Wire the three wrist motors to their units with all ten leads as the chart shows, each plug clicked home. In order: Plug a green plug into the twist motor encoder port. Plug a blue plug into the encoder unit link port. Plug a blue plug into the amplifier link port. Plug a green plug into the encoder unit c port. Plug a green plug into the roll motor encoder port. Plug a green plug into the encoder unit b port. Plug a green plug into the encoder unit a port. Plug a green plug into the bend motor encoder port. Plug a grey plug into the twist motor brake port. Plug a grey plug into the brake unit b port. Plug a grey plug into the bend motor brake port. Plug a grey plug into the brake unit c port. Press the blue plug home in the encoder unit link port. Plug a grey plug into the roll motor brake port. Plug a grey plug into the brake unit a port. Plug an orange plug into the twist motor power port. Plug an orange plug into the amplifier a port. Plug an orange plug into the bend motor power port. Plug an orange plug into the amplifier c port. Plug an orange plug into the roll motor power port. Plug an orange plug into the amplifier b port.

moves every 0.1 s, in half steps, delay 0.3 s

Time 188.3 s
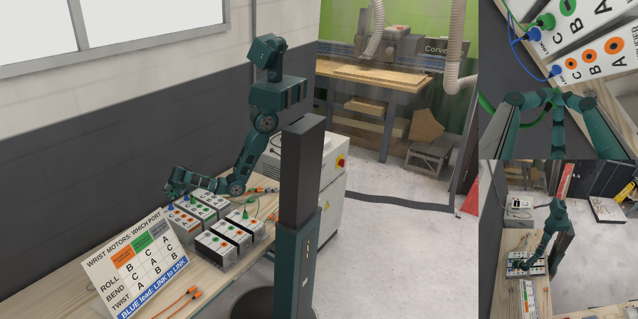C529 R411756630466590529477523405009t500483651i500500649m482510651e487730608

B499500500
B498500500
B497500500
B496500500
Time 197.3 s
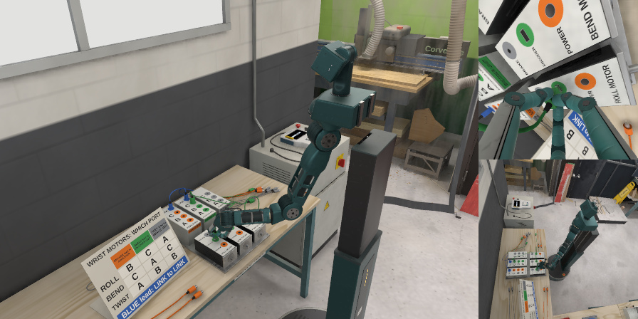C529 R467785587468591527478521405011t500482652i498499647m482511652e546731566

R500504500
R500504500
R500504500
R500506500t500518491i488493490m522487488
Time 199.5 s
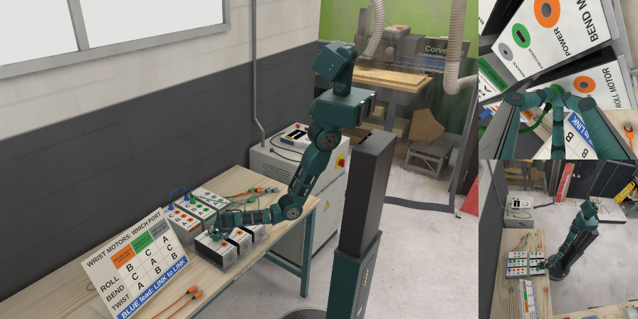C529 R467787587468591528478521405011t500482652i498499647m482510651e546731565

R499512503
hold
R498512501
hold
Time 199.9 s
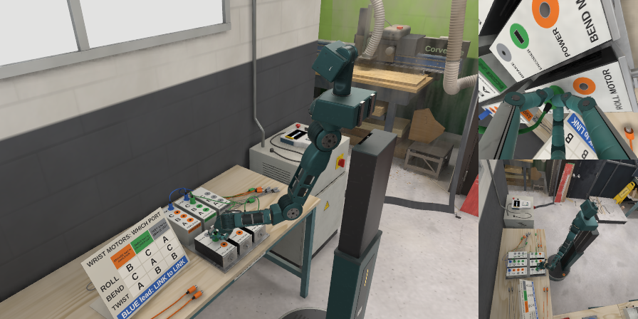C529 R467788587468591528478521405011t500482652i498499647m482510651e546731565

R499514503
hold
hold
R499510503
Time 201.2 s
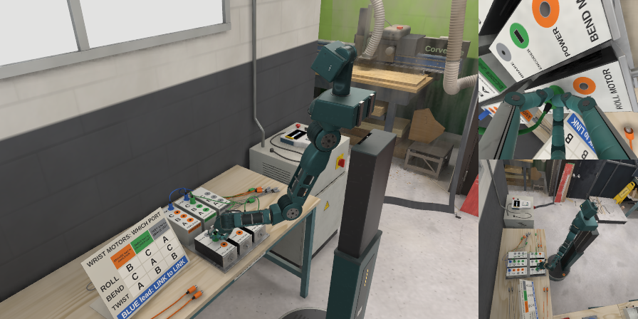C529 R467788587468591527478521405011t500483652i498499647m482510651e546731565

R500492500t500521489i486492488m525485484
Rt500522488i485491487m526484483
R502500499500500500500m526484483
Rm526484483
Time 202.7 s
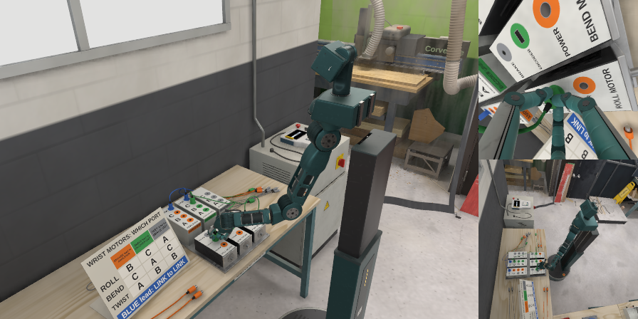C529 R467788587469591527479521405013t500481652i498499647m480511652e545731566

Rt500493500i515509504m494504500
Rt500496500i519511504m495503500
Rt500499500i516509504m499501500
R500498500t500501500m502499500
R500492500i505503501m503498500
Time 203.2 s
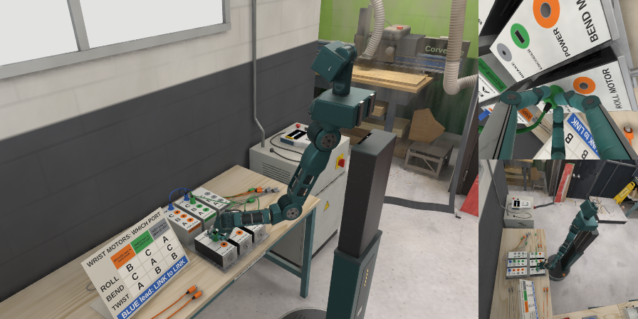C529 R467788587469591527479521405021t500476653i504503648m477514652e545731566

R502486499t500501500m504498501
R502482499
R503480497t500497500i503502500m499501500
R506474493t500497500
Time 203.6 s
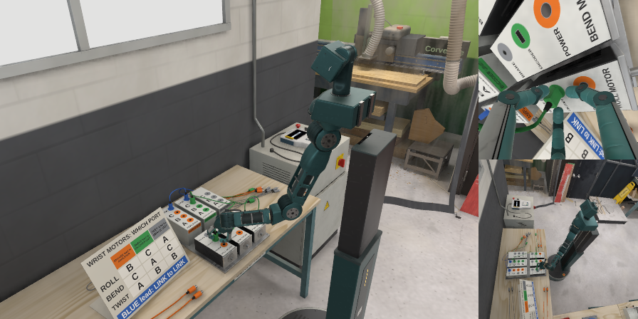C529 R467787587469591527479521405034t500475653i520511652m476514652e546731566

R511466491
R513460490
R513460490
R512460488
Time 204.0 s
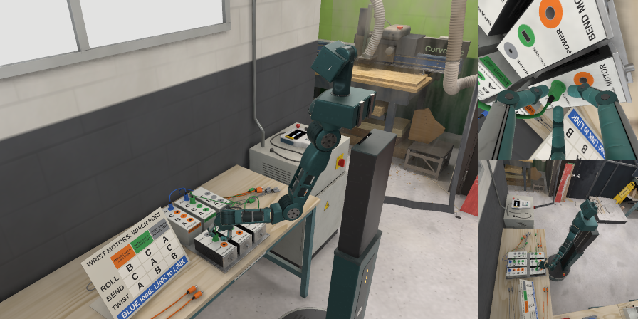C529 R467782586469591527479521405037t500473653i523513652m477513653e547732565

R512460488
R512460488
R511462489
R508476492
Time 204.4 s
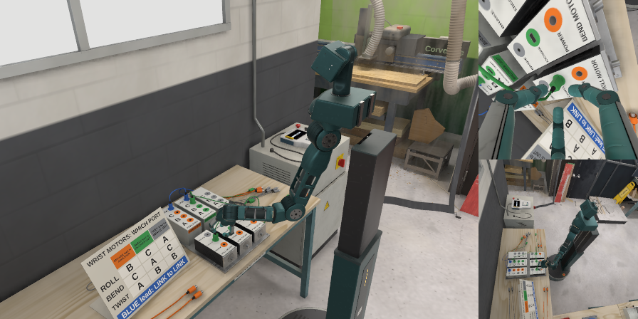C529 R470774584469591527479521405039t500472653i524514652m476514652e549732565

R503490497
hold
hold
R501500508500504504500
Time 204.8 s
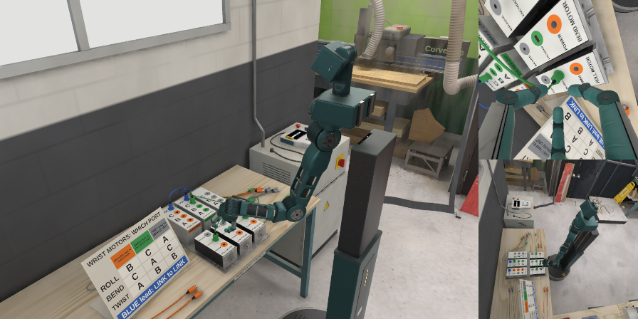C529 R473767581469591527479521405039t500472653i524514652m476514652e549732564

R505496517498510510500
R511492526496516517500
R513490531496520521500
R517488536497522523500
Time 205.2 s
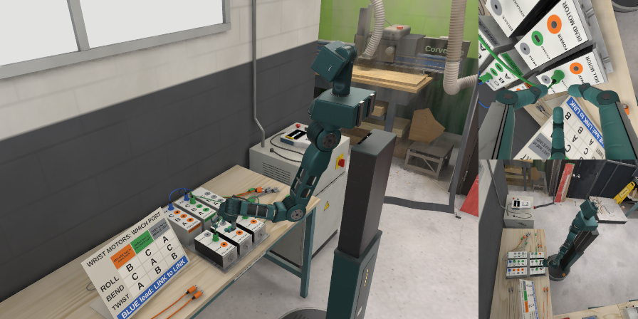C529 R473766582468591527477521405039t500472653i524514652m476514652e550733564

R515486537497522523500
R517486536497524523500
R516488534496524521500
R515490537496524521500
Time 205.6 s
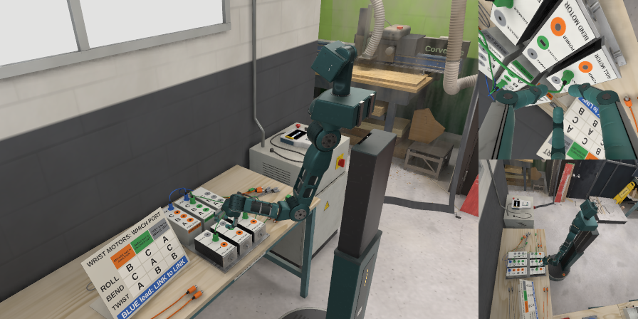C529 R475764588459586529462513408039t500472653i524514652m476514652e554734567

R513490538496522521500
R515490537496522521500
R515492537496524521500
R515492537496524521500
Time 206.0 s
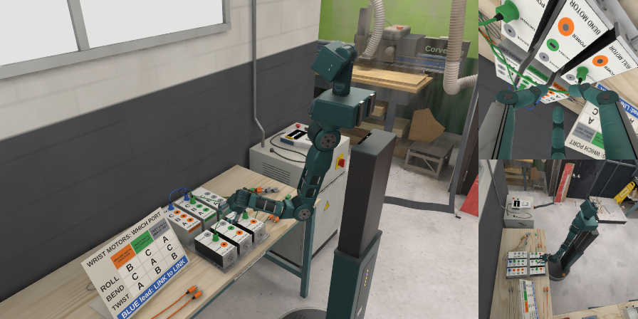C529 R478761596451580535446503416039t500472653i524514652m476514652e559735569

R515492537496524521500
R515494537496524521500
R517494536498526520500
R517494536498524520500
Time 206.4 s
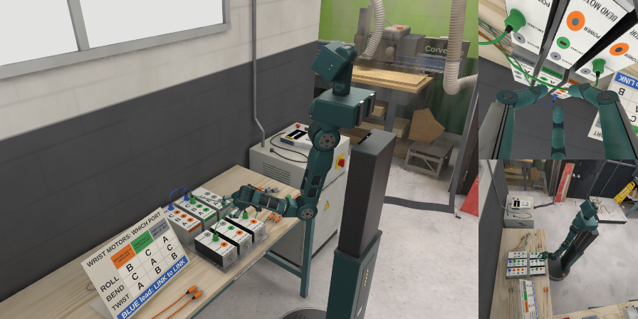C529 R481759604445573541433491427039t500472653i524514652m476514652e563736570

R517492536496524521500
R517494536495524519500
R517494536495524519500
R517494536496526521500
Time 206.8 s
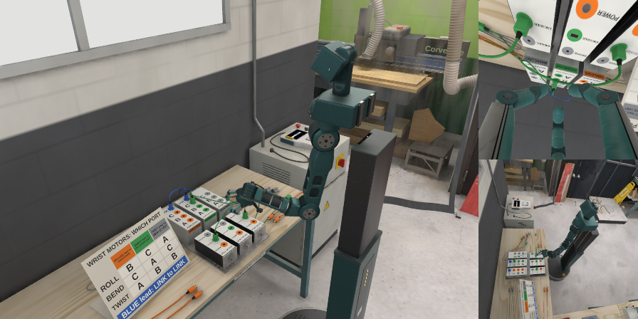C529 R484758612442566549423477440039t500472653i524514652m476514652e567736571

R516494534496526521500
R516492534498524520500
R517492536497524519500
R520494537497524519500
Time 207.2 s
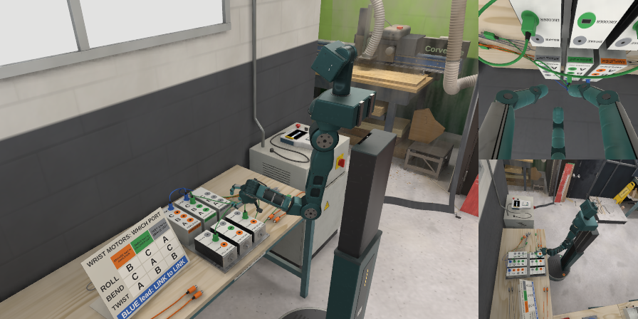C529 R488756620442559557418463456039t500472653i524514652m476514652e569736572

R519494535496524521500
R519496535496524521500
R517494536498524520500
R517494536498524520500
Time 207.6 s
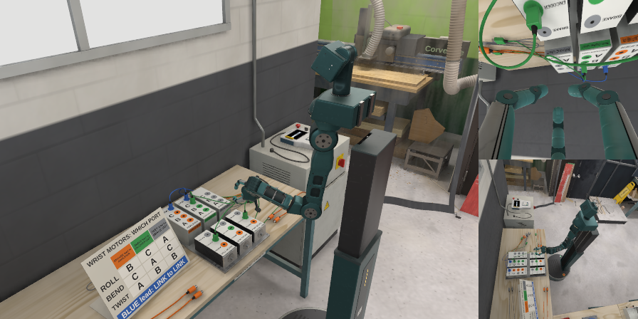C529 R492755628445552566418450471039t500472653i524514652m476514652e570737572

R518496534496524521500
R518498532496524521500
R518498532498526520500
R520498533498526520500
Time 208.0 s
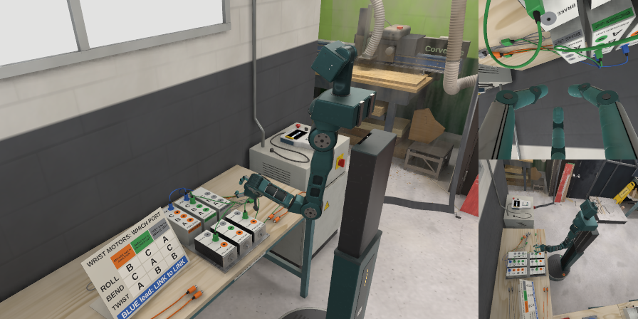C529 R496753636450546574423437487039t500472653i524514652m476514652e570737572

R519500531496524521500
R519502531496522521500
R520500533498524520500
R519500531498524520500
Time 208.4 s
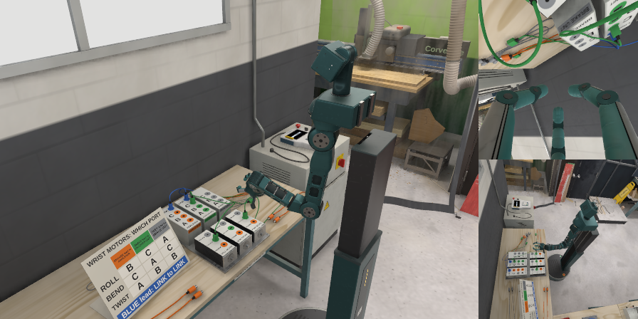C529 R500753643458540581433426502039t500472653i524514652m476514652e570737573

R519502529498524520500
R519506529496524521500
R519506531497524523500
R519506529498524522500
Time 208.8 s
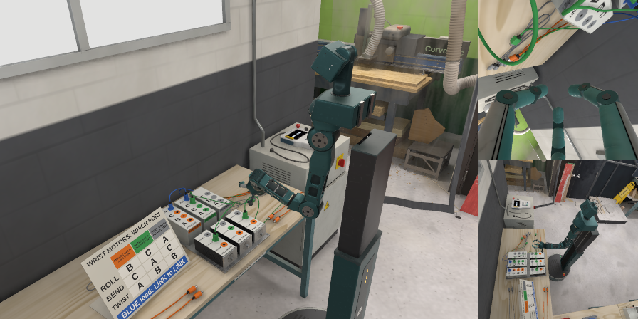C529 R504753650466536587447416514039t500472653i524514652m476514652e570737574

R520506528498524520500
R520508528498522520500
R520510528498522522500
R522514528498524522500
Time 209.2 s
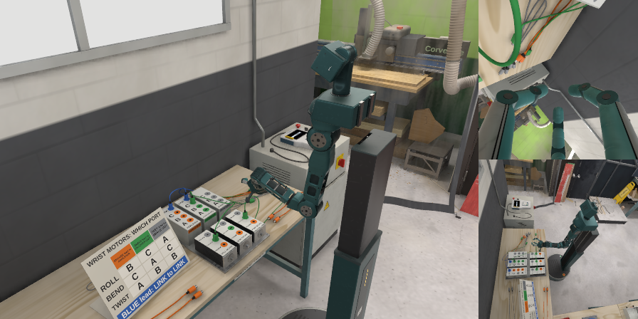C529 R508754657477534591465410524039t500472653i524514652m476514652e569736575

R522514528498524520500
R522516528498524520500
R522516526500522520500
R514510514499514513500
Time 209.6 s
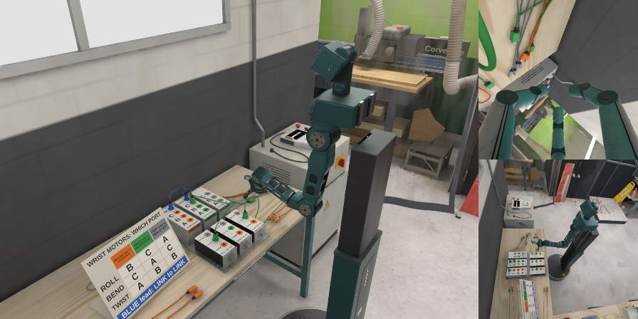C529 R513756663487532594484406530039t500472653i524514652m476514652e569736576

R506504504
hold
hold
R509508511499510507500
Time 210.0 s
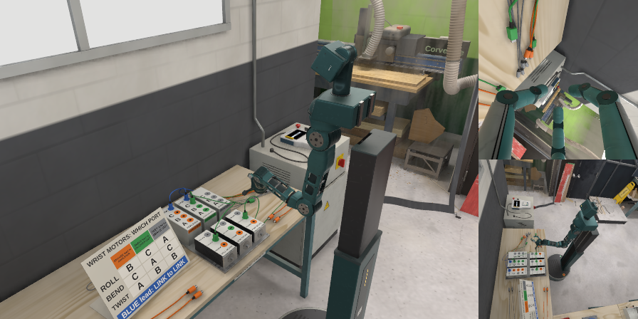C529 R517759668497532595501405532039t500472653i524514652m476514652e568736577

R520518522500520515500
R526524526500524522500
R528528525500524522500
R528528525500524522500
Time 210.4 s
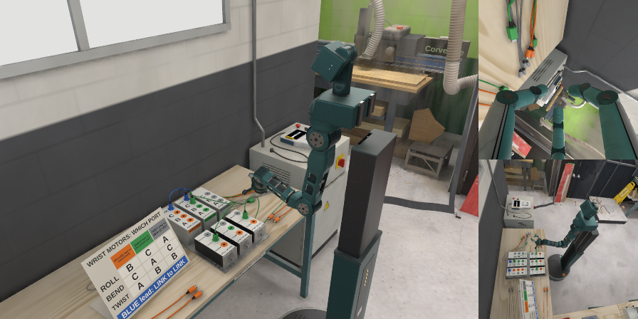C529 R519760669501533594507406533039t500472653i524514652m476514652e568736577

R525528524500524522500
R526530522500524522500
R528532521500524520500
R531532522500524520500
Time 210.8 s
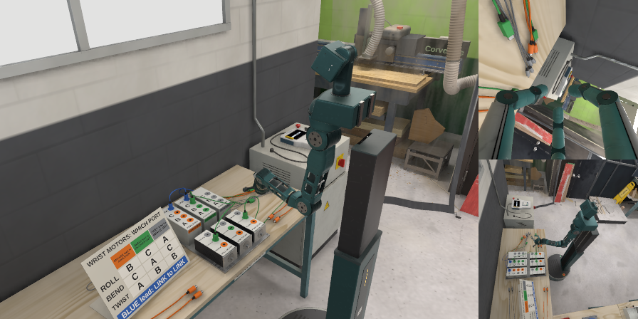C529 R525766675512534593527408529039t500472653i524514652m476514652e568736578

R531532522502524521500
R531534522502524521500
R530534520500524522500
R530532520501524523500
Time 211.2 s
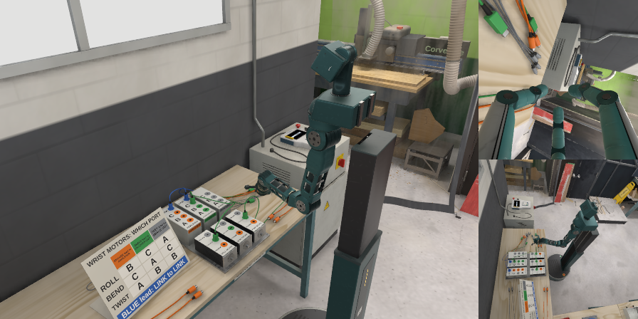C529 R531773680524536590545414523039t500472653i524514652m476514652e567736580

R528534521503522523500
R530534520502522521500
R532534519502524521500
R531534517500524522500
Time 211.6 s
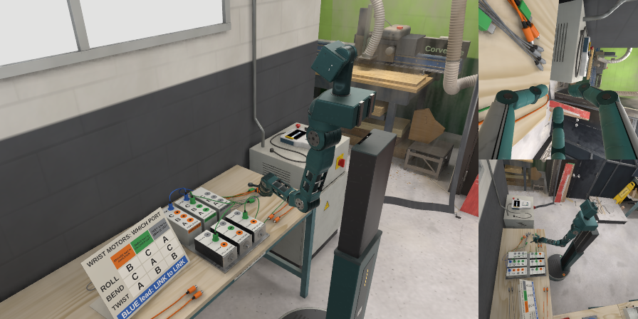C529 R538780684534540585562422512039t500472653i524514652m476514652e567735583

R531534517500522522500
R531532517503522523500
R530532516503524523500
R532532515503524523500
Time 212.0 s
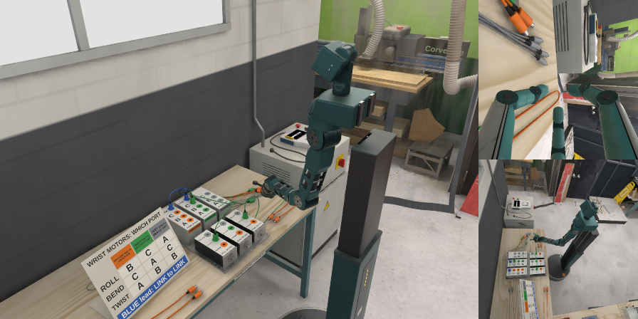C529 R545788688541545579574433499039t500472653i524514652m476514652e566735586

R532532515502522521500
R531532513502522521500
R529528512502522521500
R523520508502516516500
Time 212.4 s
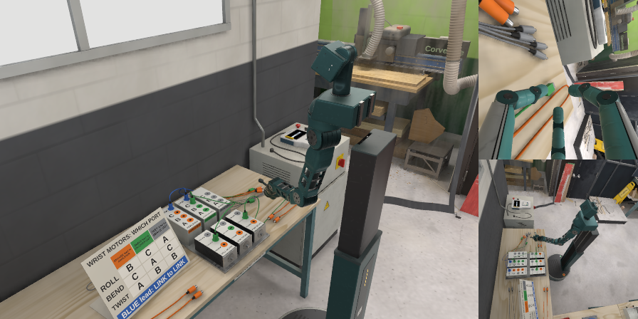C529 R551795691547551572583446484039t500472653i524514652m476514652e566734590

R514514503500510511500
R507508501500504506500
hold
R500500500500500500500
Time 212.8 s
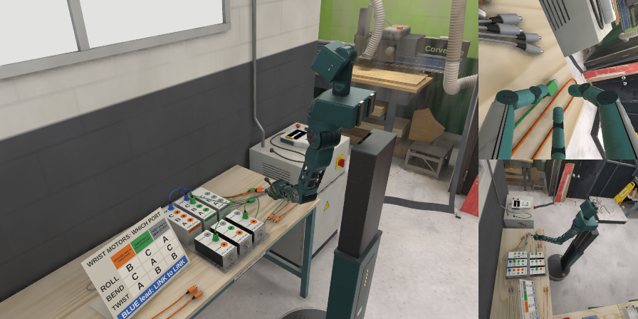C529 R557800693549556567586457472039t500472653i524514652m476514652e566733594

hold
hold
hold
R500502500
R499508503
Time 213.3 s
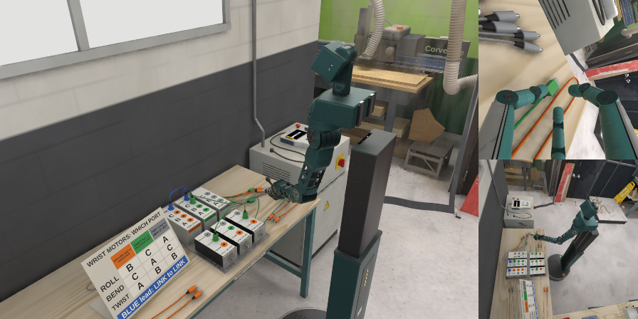C529 R558801694549557566587459471039t500472653i524514652m476514652e566733595

R499510503
R502510504
R501512502
R499510503
R499510503
